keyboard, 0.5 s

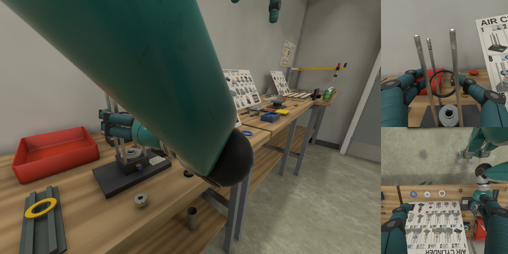R 130 -121 328, 0 100 0, -70 0 -72, 126, tips 0 -75 146, 12 74 147, -12 74 147. L -138 92 310, -76 -1 66, 64 18 74, 54, tips 0 33 146, 12 -41 147, -12 -36 147. Base. Head -46 20. Camera 235, 0 34 94, 100 0 0

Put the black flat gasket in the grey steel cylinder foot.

L> d1 f31 w1 k3 l4 x15
